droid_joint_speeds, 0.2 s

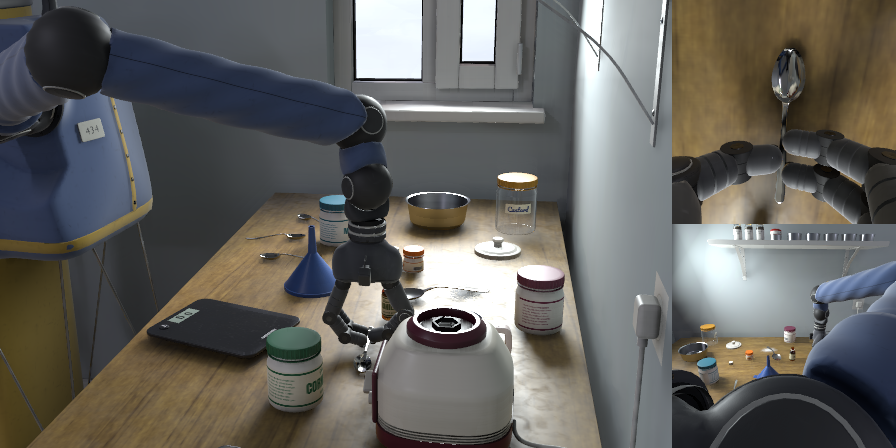R joints 112 41 -124 90 -70 17 -51, 839 -353 18, -1 1 -100, -99 -16 1, 0, tips 0 -13 159, 15 8 161, -15 9 161. Torso joints 514. Base. Camera 1187 -1564 618, -30 91 -30, 95 31 -2

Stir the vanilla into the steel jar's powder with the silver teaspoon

[-0.06, 0.00, 0.00, -0.01, 0.04, -0.04, 0.00, 1.00, 0.000, 0.000, 0.000, 0.000, 0.000, 0.000, 0.000, 0.000, 0.000, 0.000, 0.000, 0.000, 0.00]
